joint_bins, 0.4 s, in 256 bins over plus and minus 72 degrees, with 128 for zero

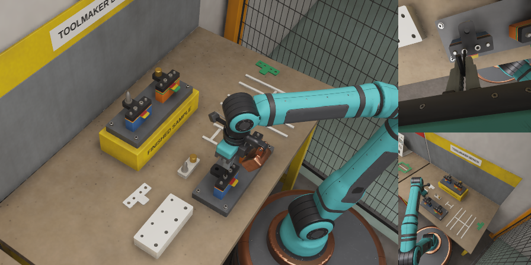R joints -35 -24 115 -1 88 -135, 354 195 166, 4 0 -100, -18 -98 0, 6. Camera 147 1043 1292, 22 -62 -76, -91 -41 7

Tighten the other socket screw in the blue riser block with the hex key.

128 128 128 128 128 128 0
